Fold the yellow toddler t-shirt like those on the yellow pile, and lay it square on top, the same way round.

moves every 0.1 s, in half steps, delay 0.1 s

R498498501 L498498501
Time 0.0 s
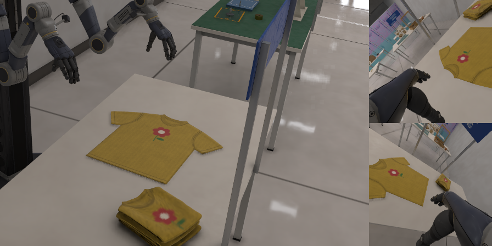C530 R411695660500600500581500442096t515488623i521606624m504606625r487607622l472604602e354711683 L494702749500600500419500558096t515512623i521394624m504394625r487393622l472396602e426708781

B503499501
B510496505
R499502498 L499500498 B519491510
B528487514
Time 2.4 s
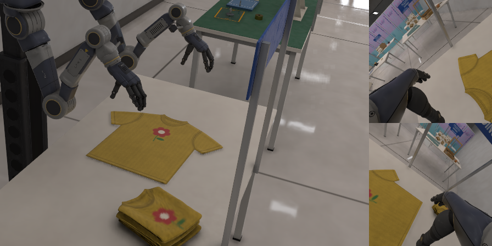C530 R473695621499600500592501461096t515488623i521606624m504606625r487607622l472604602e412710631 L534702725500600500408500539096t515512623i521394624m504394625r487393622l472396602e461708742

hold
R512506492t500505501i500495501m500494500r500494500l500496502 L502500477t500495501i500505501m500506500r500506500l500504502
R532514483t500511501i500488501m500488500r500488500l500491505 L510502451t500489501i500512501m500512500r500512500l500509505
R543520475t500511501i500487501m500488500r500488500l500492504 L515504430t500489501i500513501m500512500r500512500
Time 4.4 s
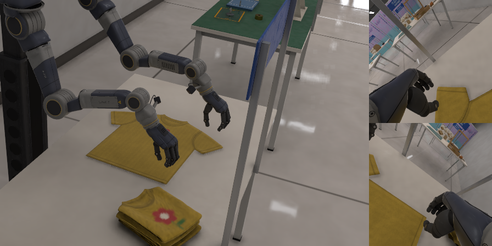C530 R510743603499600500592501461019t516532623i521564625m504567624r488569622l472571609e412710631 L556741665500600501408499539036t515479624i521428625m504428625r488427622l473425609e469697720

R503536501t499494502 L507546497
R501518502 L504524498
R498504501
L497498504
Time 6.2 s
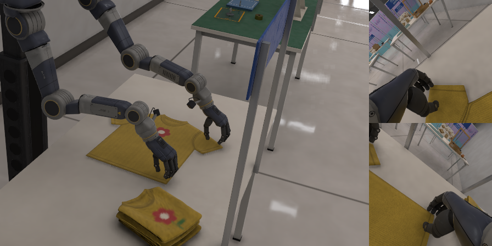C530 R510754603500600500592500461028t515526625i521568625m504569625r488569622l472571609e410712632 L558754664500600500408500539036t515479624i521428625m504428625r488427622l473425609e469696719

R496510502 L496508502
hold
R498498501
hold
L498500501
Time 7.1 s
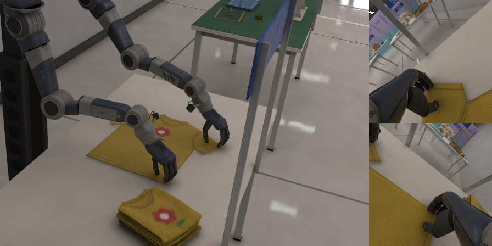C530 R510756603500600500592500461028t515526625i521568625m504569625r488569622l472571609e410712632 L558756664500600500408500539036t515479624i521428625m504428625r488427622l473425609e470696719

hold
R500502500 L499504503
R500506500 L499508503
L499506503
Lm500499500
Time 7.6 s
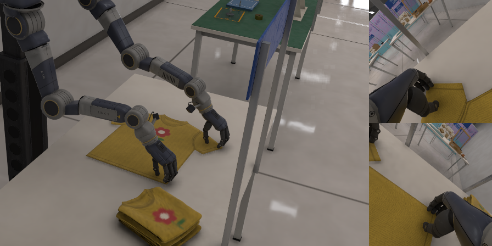C530 R510757603500600500592500461028t515525625i521568625m504569625r488569622l472571609e410712632 L558757664500600500408500539036t515479624i521428625m504428625r488427622l473425609e470696719

Rt501500499 Lt500499500
hold
Rt501504500i500496500m500496500r500496500l500496500 Lt500496500i500503500m500504500r500504500l500504500
R494504501t500504500m500495500l500495500 L492504506t500495500i500504500r500505500l500505500
R490504503i500496500m500496500r500496500 L487504506i500504500m500504500r500505500l500505500
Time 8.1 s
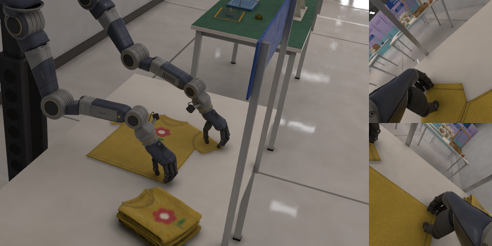C530 R510757603500600500592500461026t515526624i521567625m504567625r488567622l472569609e410712632 L558757664501600500408500539033t515478624i521430625m504430625r488429622l473427609e470696719

Rt500506499i500497500r500494500l500494500 L489504505t500499500i500501500m500500501r500504500l500504500
Rt501518495i500491497m500496498 Lt501487497i500506499m500503499r500505500l500505500
Rt503527490i499486495m500493497r500495500l500496500 Lt502475492i500513497m500507498
Rt502519493i499490497m500494498l500497500 Lt503470489i499516495m500509497r500503500l500504500
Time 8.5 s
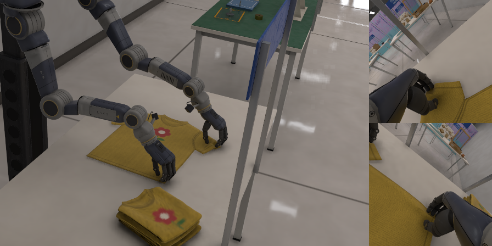C530 R509757604500600500592500461008t516538622i521560624m504562624r488561622l472563609e409712633 L557757664501600500408500539021t516469623i521434625m504433625r488435622l472433609e469697720

R496500502t500506498i500496499m500497500r500498500 Lt501482494i499511497r500503500l500504500
Rt500500501i500498500m500499501r500498500l500498500 Lt500497500i500504499m500503500r500504500l500504500
Rt500497502i500499501m500500501r500498500l500498500 Lt500502501i500502500m500500501r500504500l500504500
Rt499496502r500497500l500497500 Lt499504502i500502500m500500501r500504500l500503500
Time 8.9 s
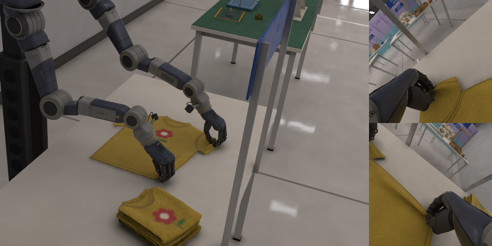C530 R509757604500600500592500461001t516542621i521558624m504559624r488558622l472560609e409712633 L557757664500600500408500539000t516455620i521441624m504440623r488439622l472438609e469697720

Rt499496502 Lt499506502i500501500m500500501r500503500l500503500
Rt499499500i500498499m500499500r500497500l501498500 L496502502t500502501i500502500m500501500
R495502503t500504499i500497499m500498500l501498500 L491502504t501492498i500506499m500503500
R491502504t500503499 L487502506t501487495i500507498m500504499r500501500
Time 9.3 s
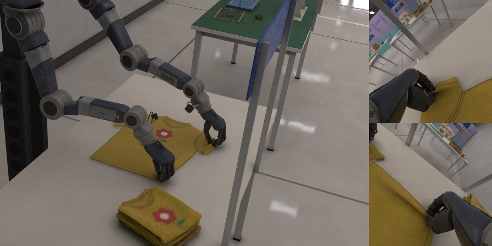C530 R509757604500600500592500461003t516540622i520557624m504558624r488555622l472557609e409712633 L556757664500600500408500539004t516460621i521442624m504440624r488443622l472441609e468698720

Rt500503499m500498500 Lt501489496l500501500
L495502503t501492497i500506498r500502500l500502500
Rt500501500i500498500 Lt500497499i500504499m500501500
Rt500499500i500499500 Lt500499500i500503500r500502500
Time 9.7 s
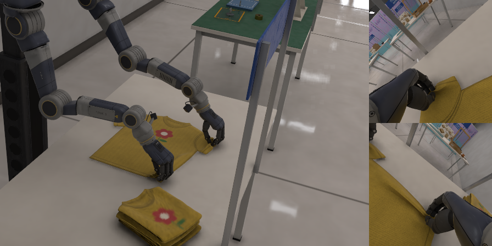C530 R508757604500600500592500461002t516540622i520557624m504557624r488554622l473556609e408713633 L555757665500600500408500539000t516458622i521443624m504443624r488445622l472443609e467699721

Lt500502501i500501500m500500501l500501500
R496502502t500504499i500497499m500499500r500499500l500499500 Lt500497499i499504499m500501500
Rt501516494i500491497m500496499 L495504503t502484493i499510496m500505498r500501500l500501500
R494502501t503528486i499484493m500492496 L493504503t504472485i499517493m500508497
Rt504530483i499482492m501491496 L491502504t504472485m500508497
R495502503t504530483r500499500l500499500 Li499518492r500501500l501501500
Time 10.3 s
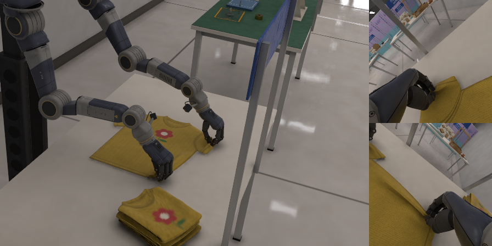C530 R507757604500600500592500461000t515542622i519557624m504555624r488553622l473555609e408713633 L555757665500600500408500539000t516456621i522443625m504446623r488446622l472444609e467700721

Ri501481492 L495504503t504473484i498520491m501507497r500502500l500502500
Rr500499500 Lt504472484m501507497
Rt505530483i503480491m500491496r500499500l500499500 Lr500502500l500502500
hold
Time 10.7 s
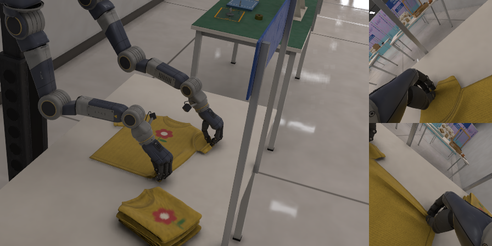C530 R507757604500600500592500461000t515543622i517557625m504555624r488552622l473554609e407713633 L554757666500600500408500539000t518455621i524443625m504448623r488448622l472446609e466700721

hold
Lm501506497
hold
L496502502
R498498501499500498500 L494492501499500498500
R498492501 L492478502
R496486500498500496500 L487464504500500496500i495520491
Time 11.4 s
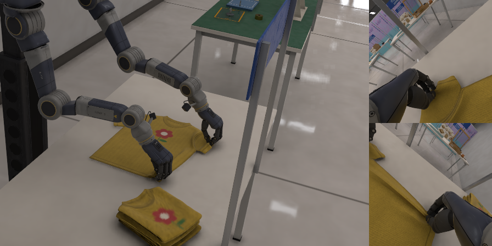C530 R507757604500600500592499461000t515543622i517557625m504555624r488552622l473553609e407713634 L554755666501600500408501539000t518455621i524443625m505448623r488449622l472447609e465701722

R494482501i503479491 L480456505499500494500
R490480503499500494500m501491496 L473454509497500493500m500507497
R490480503497500490500r500499500 L468456511496500491500i491517493r500501500l500501500
R488482503495500489500 L462462514496500491500t502475485
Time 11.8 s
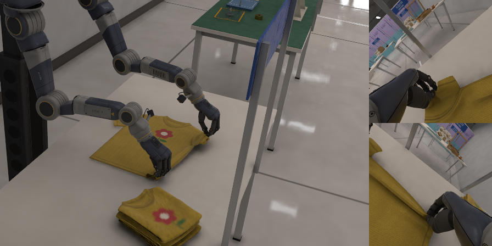C530 R506753604505600498592494461000t515543622i517557625m504555624r488551622l473553609e404715635 L548745667507600497408508539000t518452620i529446624m505447624r488449622l472447609e459707726

R487484504495500489500l500499500 L459468517496500491500t502475485m500508496
R488488503497500490500 L463476516498500492500t502474485r500501500l500501500
R490490503497500493500 L469484510499500494500m500509496r500501500
R492494502 L481492507i490517492l500501500
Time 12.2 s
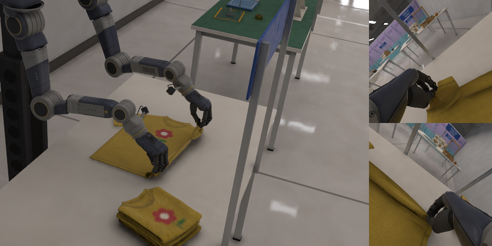C530 R504750605512599495591487461000t515543622i517557625m505555624r488551622l472552609e399716637 L541740670514599495409514538000t517450620i529447625m504447624r488450622l472448609e451712730

Rt505530483 Lr500501500
Lr500501500l500501500
Li491518492
L498498501
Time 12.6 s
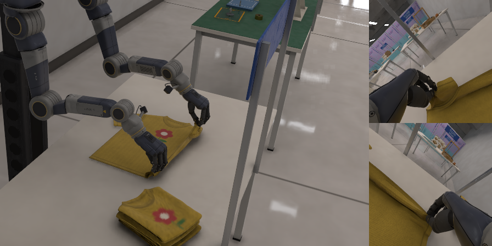C530 R504750605512599495591486461000t515543622i517557625m505555625r488551622l472552609e399717637 L540740671513599495409514538000t516450620i528446625m503447624r488451622l472449609e450712731

Li492519491m501510496
Lt504475485i492519491
Li493520490
Li497523489r500501500
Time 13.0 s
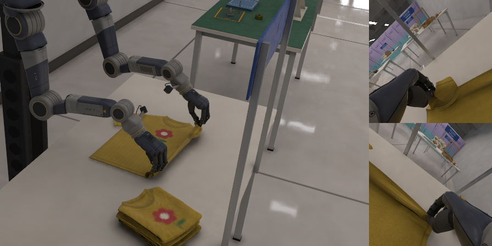C530 R503750605512599495591486461000t515543622i517557625m505555625r488551622l472552609e399717637 L540740671513599495409514538000t514449620i523444626m502447625r488451622l472449609e450712731

Lt505476485l500501500
hold
hold
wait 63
R495498503500500496500 L485496505498500496500
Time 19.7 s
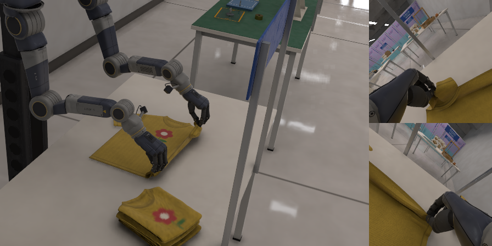C530 R503750605512599495591486461000t515543622i517557625m505555625r488551622l472552609e399717637 L540740671513599495409514538000t515449620i524444626m503447625r488452622l472450609e450712731

R490496503498500492500 L472492511497500495500
R484496503496500491500 L459492517497500493500
R482496504496500491500 L452494521496500491500
R483498506495500489500 L446498522497500488500
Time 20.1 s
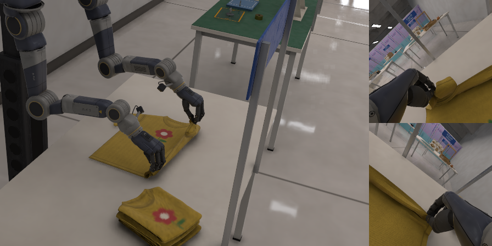C530 R501749606519598492590480462000t515543622i517557625m505555625r488551622l472552609e393718640 L533738674519598492410520538000t515449620i524444626m503447625r488452622l472450609e441716735

R483500506494500487500 L442502523496500487500
R479504508495500485500 L440514522494500487500
R478506506495500485500 L440526522494500487500
R480510505495500485500 L442532523496500487500
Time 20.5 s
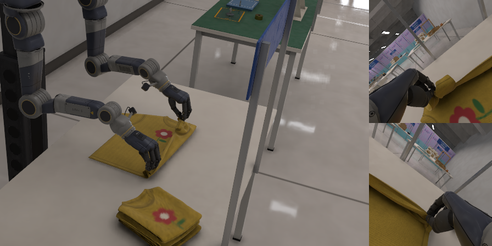C530 R498750607529595488587469463000t515543622i517558625m505555625r488551622l472552609e385719644 L520741679529595488412531537000t515449620i524444626m503447625r488452622l472450609e424719744

R483512506494500487500 L448536521496500487500
R483512506496500491500 L455536517495500489500
R487510506497500493500 L463534516496500491500
R491508504497500493500m500490495 L470530512497500493500
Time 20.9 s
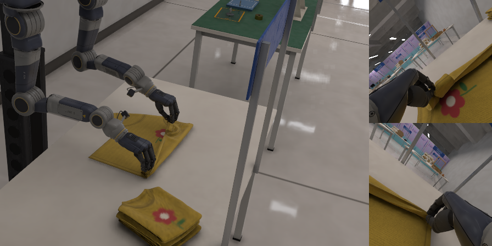C530 R495752608536592485585460464000t515543622i517558625m505555625r488551622l472552609e379720648 L511749683537592485415540535000t515449620i524444626m503447625r488452622l472450609e411718751

R493508503499500494500 L478526509497500495500
L487514504
hold
L498500501
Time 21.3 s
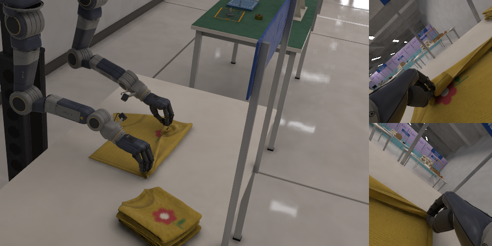C530 R494754608539591484584458464000t515543622i517558625m504555625r488551622l472552609e378719648 L508753684539591484416542535000t515449620i524444626m503447625r488452622l472450609e407718753

hold
L498500501
R496498502
Rt505529484 Li495522490
R495498503t503519491i503486494m501497497r499505500l499505501 L495498503t503487493i496514494m502504497r499494501l499495501
R491498504t501497500i503501499m500508500r499514501l499514501 L491496504t501510501i497498498m501491499r499486501l499486501
